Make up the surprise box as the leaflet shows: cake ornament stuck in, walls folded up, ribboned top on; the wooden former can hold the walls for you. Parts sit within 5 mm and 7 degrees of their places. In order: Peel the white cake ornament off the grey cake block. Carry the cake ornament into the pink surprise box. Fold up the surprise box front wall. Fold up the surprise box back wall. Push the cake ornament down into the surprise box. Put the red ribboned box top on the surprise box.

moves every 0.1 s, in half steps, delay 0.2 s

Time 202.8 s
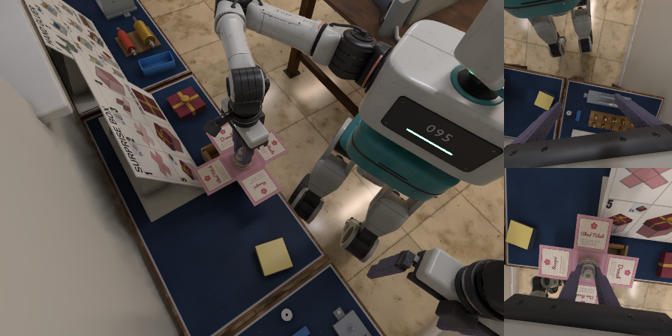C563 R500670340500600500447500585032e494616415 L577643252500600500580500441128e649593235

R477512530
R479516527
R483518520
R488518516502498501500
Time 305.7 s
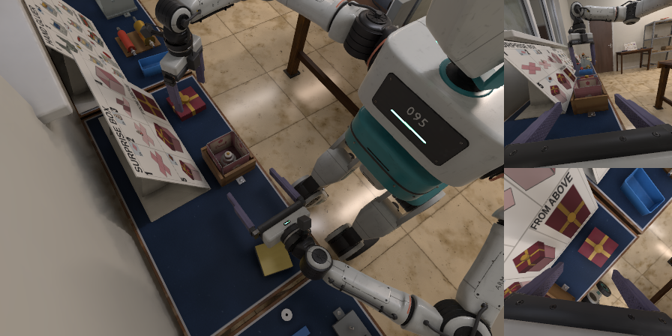C563 R459678396500600500548500587118e515617445 L507683324445521581583500556128e612660238

R478528526502532500500
R481528523500530500500
R486528522500526502500
R488530518500522502500
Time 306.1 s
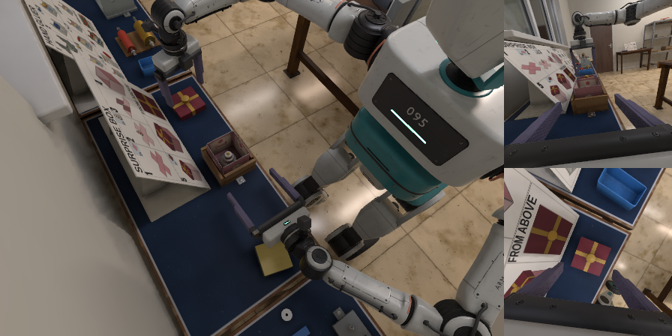C563 R454684402501600500569500572118e515618445 L507683324445521581583500556128e612660238

R492528511500516500500
R495524507500512500500
R497520504500508500500
R499518504500506500500
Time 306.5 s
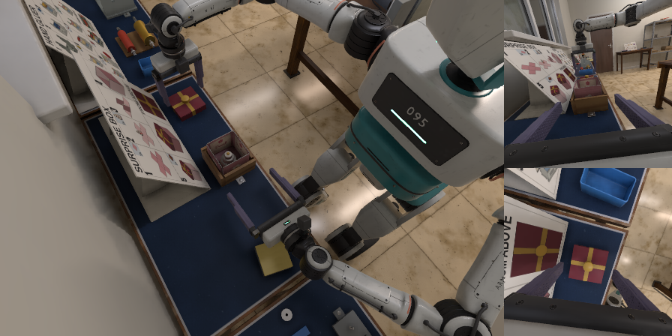C563 R452690405500600500578500563118e515620445 L507683324445521581583500556128e612660238

R498512500
R498506500
hold
hold
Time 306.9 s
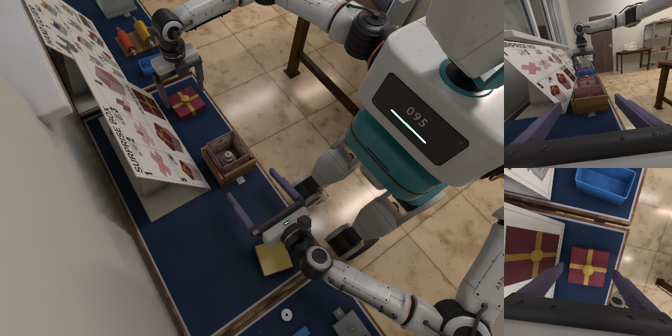C563 R452693405500600500580500560118e515620445 L507683324445521581583500556128e612660238

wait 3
R500506500
R500512498500500500496
R502518498
R502520500500500500495
